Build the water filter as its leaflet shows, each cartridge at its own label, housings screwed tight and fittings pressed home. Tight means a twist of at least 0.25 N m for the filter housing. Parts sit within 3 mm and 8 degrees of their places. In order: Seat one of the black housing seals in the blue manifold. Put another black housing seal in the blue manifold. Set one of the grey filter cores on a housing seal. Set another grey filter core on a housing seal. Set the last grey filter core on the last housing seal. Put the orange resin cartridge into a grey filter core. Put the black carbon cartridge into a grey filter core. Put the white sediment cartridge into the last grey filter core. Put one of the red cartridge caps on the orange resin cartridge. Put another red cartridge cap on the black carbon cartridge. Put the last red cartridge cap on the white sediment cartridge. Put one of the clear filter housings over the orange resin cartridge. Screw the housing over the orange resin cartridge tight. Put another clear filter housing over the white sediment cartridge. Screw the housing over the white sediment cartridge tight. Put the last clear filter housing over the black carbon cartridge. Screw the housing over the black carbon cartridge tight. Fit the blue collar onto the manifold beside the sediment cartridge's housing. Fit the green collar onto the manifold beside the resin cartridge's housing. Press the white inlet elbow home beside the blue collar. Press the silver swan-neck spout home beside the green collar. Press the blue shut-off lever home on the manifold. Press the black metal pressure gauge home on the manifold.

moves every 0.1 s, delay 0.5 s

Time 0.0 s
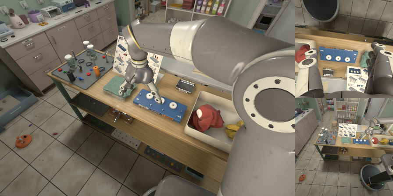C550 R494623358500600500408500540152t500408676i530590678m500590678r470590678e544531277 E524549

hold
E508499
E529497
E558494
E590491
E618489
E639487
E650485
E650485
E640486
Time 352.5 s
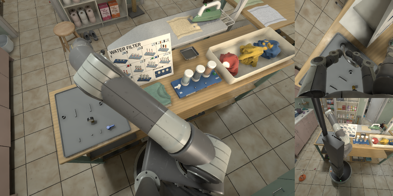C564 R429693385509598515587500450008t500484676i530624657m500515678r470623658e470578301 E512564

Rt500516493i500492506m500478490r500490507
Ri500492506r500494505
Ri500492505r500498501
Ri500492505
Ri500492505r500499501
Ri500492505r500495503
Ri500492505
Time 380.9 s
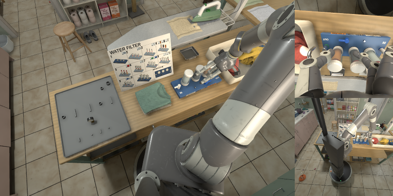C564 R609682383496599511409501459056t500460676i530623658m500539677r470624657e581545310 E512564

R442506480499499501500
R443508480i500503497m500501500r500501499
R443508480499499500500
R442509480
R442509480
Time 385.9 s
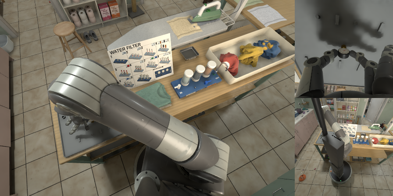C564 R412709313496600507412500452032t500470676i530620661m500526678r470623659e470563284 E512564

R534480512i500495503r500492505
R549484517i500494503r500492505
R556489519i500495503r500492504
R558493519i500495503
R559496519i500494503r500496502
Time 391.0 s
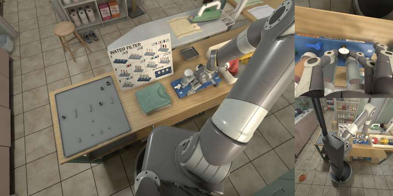C564 R586703373496600507412500453031t500471675i530596676m500526678r470594676e582550316 E512564

R500506500t500517495i500499500
R500507500m500474491
R500508500
Rm500474491
hold
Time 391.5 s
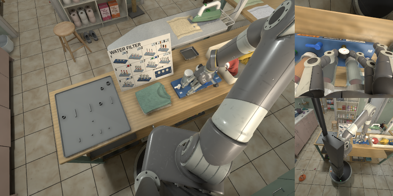C564 R586703373496600507412500453031t500472675i530596676m500525677r470594676e582550316 E512564

hold
R499502500
R499498500
R500498500
R500498500
Rt500515495m500477491
Rm500478492
Rt500511497m500484495
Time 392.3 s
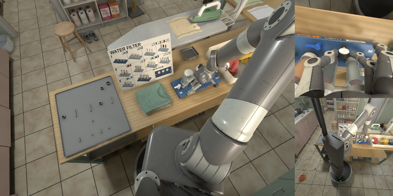C564 R587703373496600507412500453030t500472675i530594676m500525677r470594676e582551316 E512564

Rt500504499m500494498
R500499500t500499500m500501500
Rt500498500m500502500
Rt500497500m500503500
Rt500496500m500503500
Rt500494500i500514492m500505500r500514492
Rt500496500i500520489r500517491
Ri500520488r500517490
Ri500517488r500515490
Ri500511491m500501500r500513490
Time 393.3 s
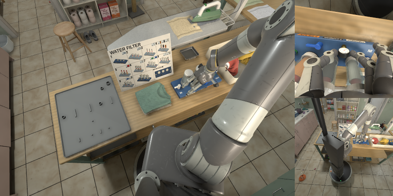C564 R586703373496600507412500453036t500469676i530594676m500528678r470594676e582550316 E512564

Ri500508494r500510492
Ri500504497r500506495
hold
Rr500502499
Ri500502498
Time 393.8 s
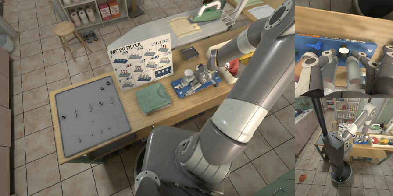C564 R586703373496600507412500453045t500464676i530618662m500533678r470616664e582550316 E512564

hold
hold
R500493500
R500485500t500496500m500504500
R500475499500501500500t500488500m500512500
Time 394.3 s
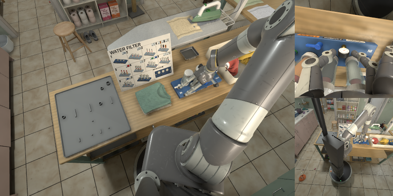C564 R586703373496600507412499453046t500464676i530622659m500533678r470624657e582550316 E512564

R500468498499503500500t500483500m500516500
R500464498499508500500m500513500
R500462496498513499500
R501461494497515499500
R501461494497516499500
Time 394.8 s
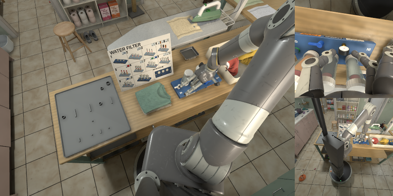C564 R586698373496600507412500453049t500463676i530623659m500535678r470625657e582548314 E512564

R502461494497517500500
R502461494497517500500
R501464495497515500500
R500470496497512500500
R501482497498509500500
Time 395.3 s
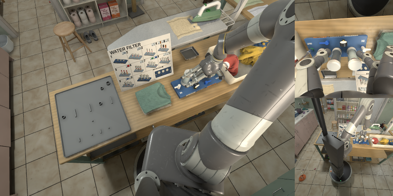C564 R587677370499600505404500473079t500448676i530623659m500550678r470624657e574537303 E512564

R501493499498505500500
R501498500
hold
hold
hold
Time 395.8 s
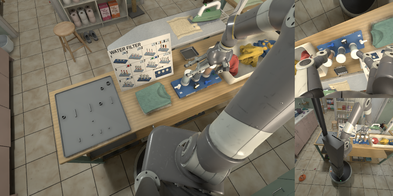C564 R587658368500600501400500500079t500447676i530623659m500550678r470624657e566529292 E512564

hold
hold
hold
hold
hold
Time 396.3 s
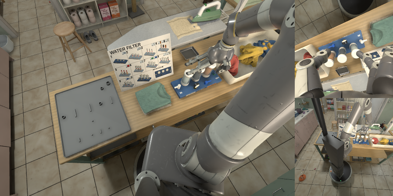C564 R588657367500600500400500503079t500447676i530623659m500550678r470624657e565529292 E512564

hold
hold
hold
hold
hold
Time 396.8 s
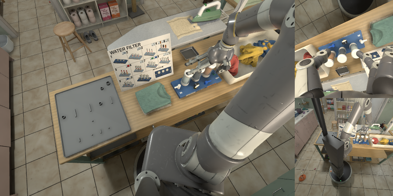C564 R588657367500600500400500503079t500447676i530623659m500550678r470624657e565529292 E512564

done
